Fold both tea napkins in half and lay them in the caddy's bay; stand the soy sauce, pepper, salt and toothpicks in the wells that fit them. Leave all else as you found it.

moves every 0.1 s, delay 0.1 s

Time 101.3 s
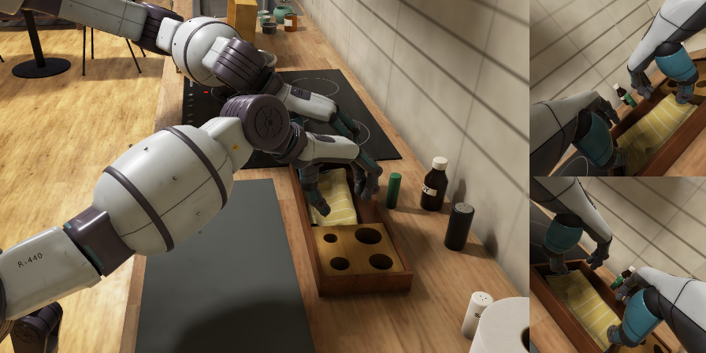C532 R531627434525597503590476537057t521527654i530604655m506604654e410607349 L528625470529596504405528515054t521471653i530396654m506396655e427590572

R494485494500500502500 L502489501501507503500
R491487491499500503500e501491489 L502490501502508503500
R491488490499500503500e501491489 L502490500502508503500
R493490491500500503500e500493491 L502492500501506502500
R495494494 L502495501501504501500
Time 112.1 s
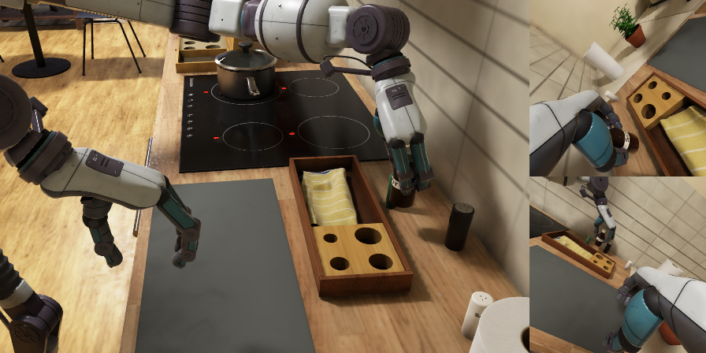C532 R459608376510600501599490504068t521513654i530602654m506602654e353595295 L557614432526596504488499599036t521472653i530415654m506416654e460569530

L480499480e500500502
Re501497499 L480499480
L482501482
L484503484
L487507487
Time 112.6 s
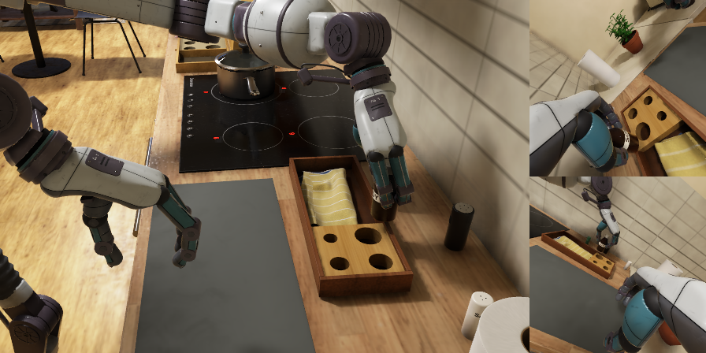C532 R459608376510600501599490504068t521513654i530602654m506602654e353594294 L548614422526596504488499599036t521472653i530415654m506416654e460570531

L489508490
L492507493
L493507495
L495505496
L496504497
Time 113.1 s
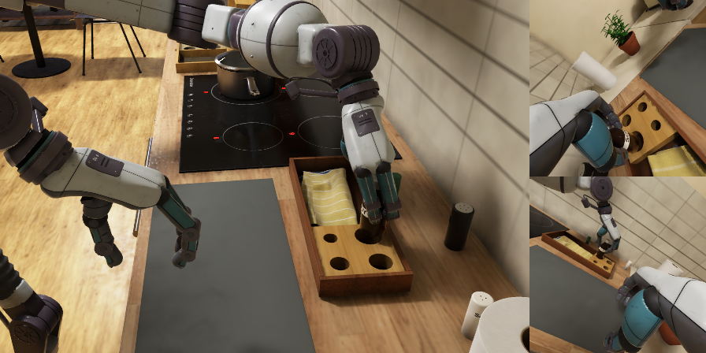C532 R459608376510600501599490504068t521513654i530602655m506602654e353594294 L543619418526596504488499599036t521472653i530415654m506416654e459573530

hold
hold
Lt502483496
hold
hold
L499500500
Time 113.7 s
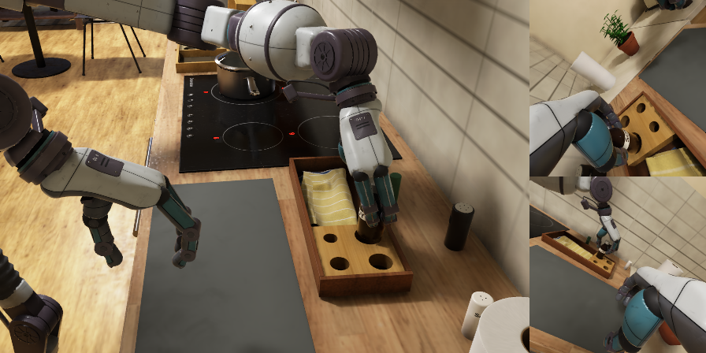C532 R459608376510600501599490504068t521513654i530602655m506602654e353594294 L542619417526596504488500599036t522472653i530415654m506416654e459574530

L499502500
L499504500
L499505500
L499505500
L500499500
L500499500
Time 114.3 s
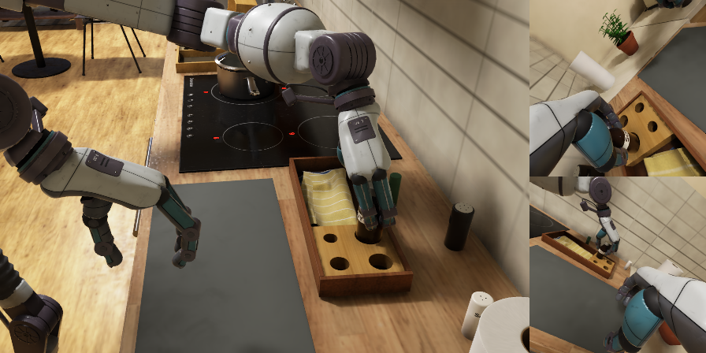C532 R459608376510600501599490504068t521513654i530602654m506602654e353594294 L542621417526596503488500599035t521472653i530415654m506416654e458575530

hold
hold
hold
hold
hold
L500499499
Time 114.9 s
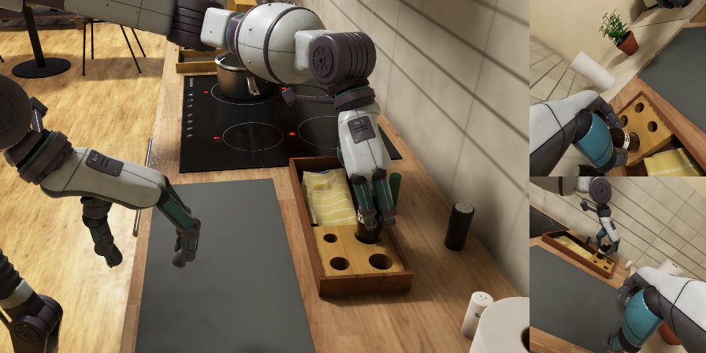C532 R459608376510600501599490504068t521513654i530602654m506602654e353594294 L542621417526597504488500599035t522472653i530415654m506416654e459575530

L500498498
L500499497t503484497
L500501498
L500503499
L500503500
L500505500
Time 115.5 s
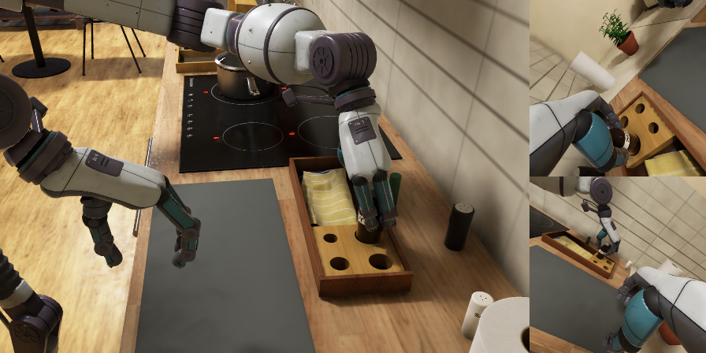C532 R459608376510600501599490504068t521513654i530602655m506602654e353594294 L542621416526596504488500599036t522472653i530415654m506417654e459575529

L500499500
L500499500
hold
hold
hold
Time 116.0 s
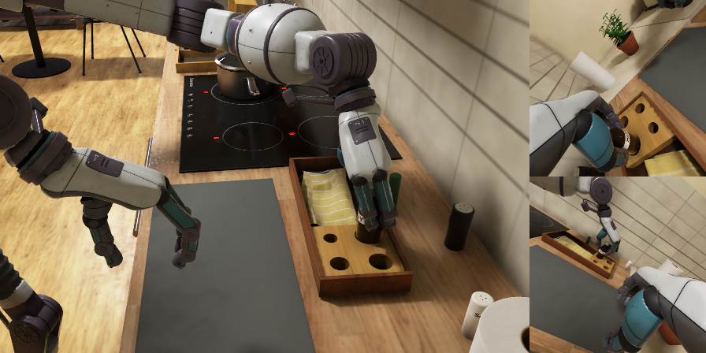C532 R459608376510600501599490504068t521513654i530602654m506602654e353594294 L542621416526597504488500599036t523472653i530415654m506417654e459575529

hold
hold
L499499501
L499498501
hold
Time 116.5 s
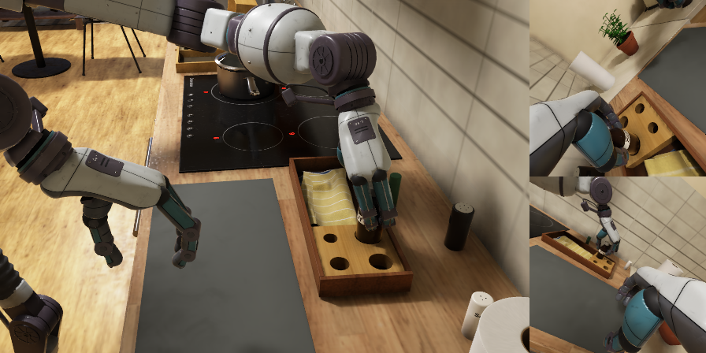C532 R459608376510600501599490504068t521513654i530602654m506602654e353594294 L542621417526597504488500599036t523472653i530415654m506417654e459575529

L500499500
L500501500t501483496m500504499
L500502499
L500502499
L499502500
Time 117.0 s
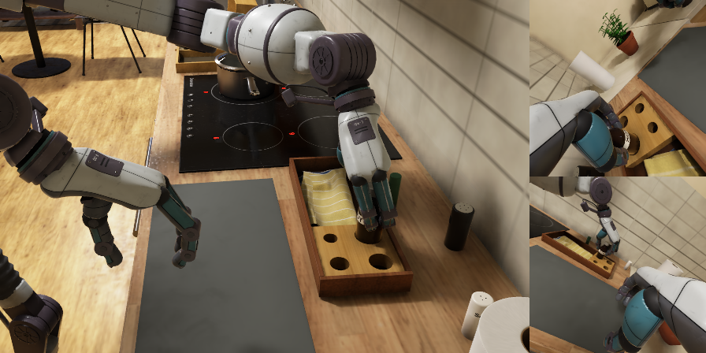C532 R459608376510600501599490504068t521513654i530602655m506602654e353594294 L542621417526597504488500599036t522472653i530415654m506417654e459575529

L499502501
L500503500
L500504500
L500506500
L499506501
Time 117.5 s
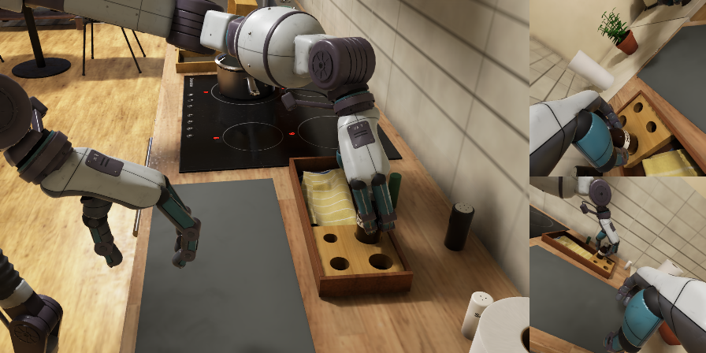C532 R459608376510600501599490504068t521513654i530602655m506602654e353594294 L542623417526597504488500599036t522472653i530415654m506417654e458576529

L499505500
L500505500
L500505500
L500505500
L500504500
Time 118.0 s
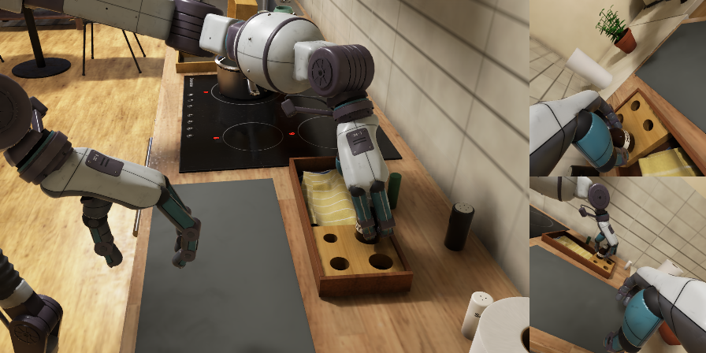C532 R459608376510600501599490504068t521513654i530602655m506602654e353594294 L541626417526597504488500599036t522472653i530415654m506417654e458577529

L500503500
L500503501
L500503500
L500504500
L500500500
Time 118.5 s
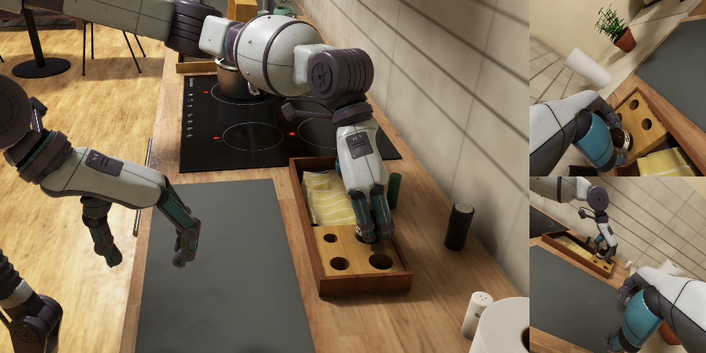C532 R459608376510600501599490504068t521513654i530602654m506602654e353594294 L542627417526596503488500599035t522472653i530415654m506417654e457578529

hold
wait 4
Lt500485497i499510498
Lt500493499i500505499m500502499
Lt500501500i500499500m500499500
hold
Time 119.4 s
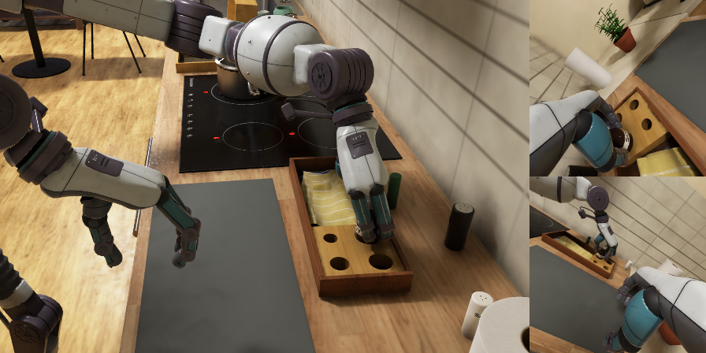C532 R459608376510600501599490504068t521513654i530602654m506602654e353594294 L542627417526597504488500599038t522473653i530414654m506416654e457578529

Li500499500m500499500
Lt500501500i500499500m500499500
Lt500502500i500498500m500498500
L501500500t500506500i500494500m500493500
Lt500509500i500491500m500489500
Lt500507500i500492500m500490500
Lt500503500
hold
